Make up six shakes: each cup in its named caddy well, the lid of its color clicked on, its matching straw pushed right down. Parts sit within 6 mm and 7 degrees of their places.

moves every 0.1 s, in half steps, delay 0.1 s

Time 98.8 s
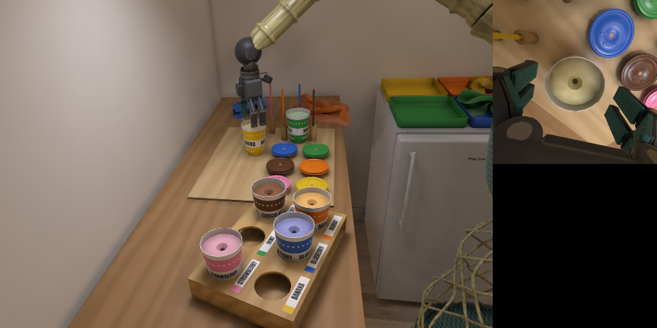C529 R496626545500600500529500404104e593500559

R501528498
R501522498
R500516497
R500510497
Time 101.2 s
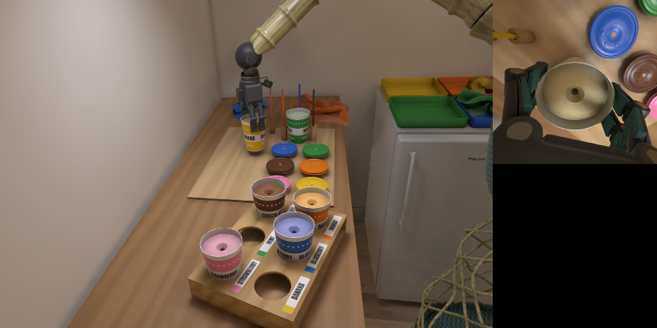C529 R496624545500600500529500404083e595498559

R501426498e526470500
R501416498e528466496
R502412494e526464495
R500416480e521464489
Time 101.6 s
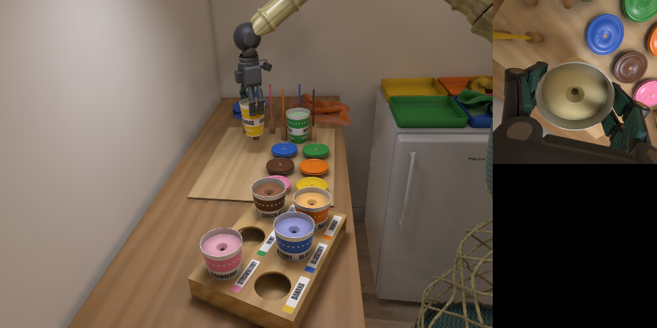C529 R496608545500600500528500404083e601491559

R501424463e514464478
R501448440e503468470
R500466422e494472462
R502482413e486476459
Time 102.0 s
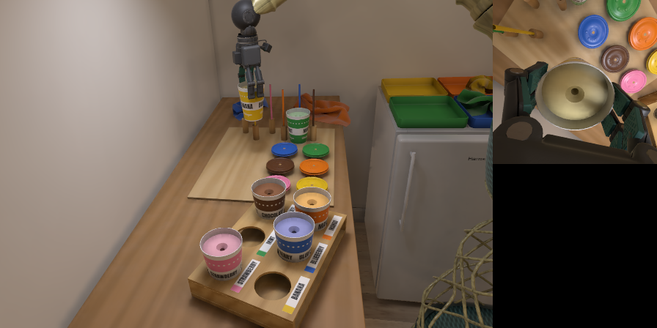C529 R496594535500600500528500404083e602483553

R503492408e485480458
R503496411e482484458
R503498411e482486458
R503498411e482486455
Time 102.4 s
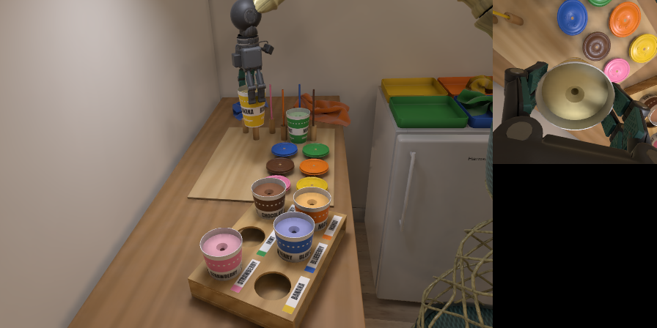C529 R496593516500600500528500404083e599479543

R503498414500502500500e482488455
R503498414
R502496413
R502496413
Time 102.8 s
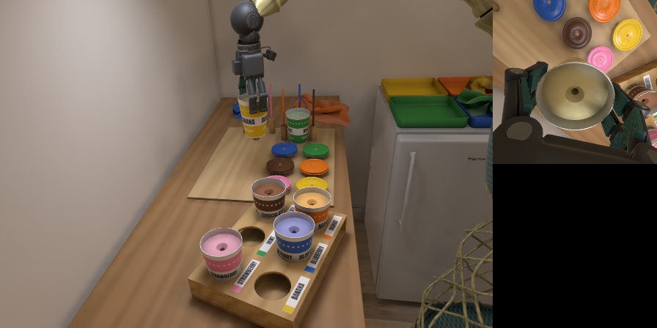C529 R497593497500600500528500404083e595476532

R505496412
R506496411e483494454
R506498411
R503498411
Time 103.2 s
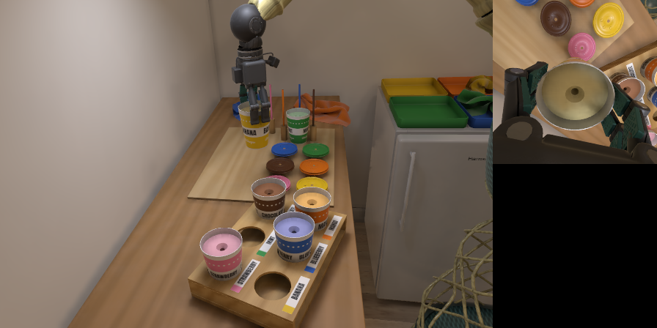C529 R497593480500600500528500404083e592475524

R503498411
R503496411500502500500
R503496411e482500448
R502498413
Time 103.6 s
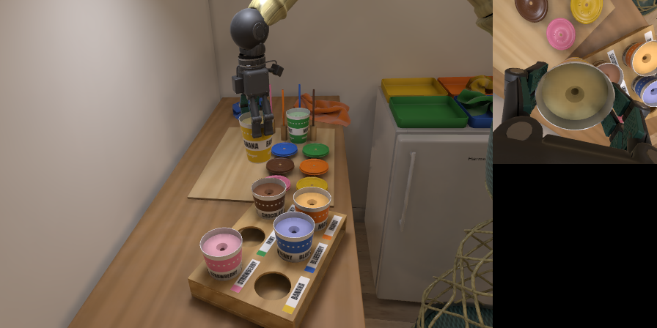C529 R498593458500600501527500404083e587474508

R503500414
R503500414
R503496411
R502496413
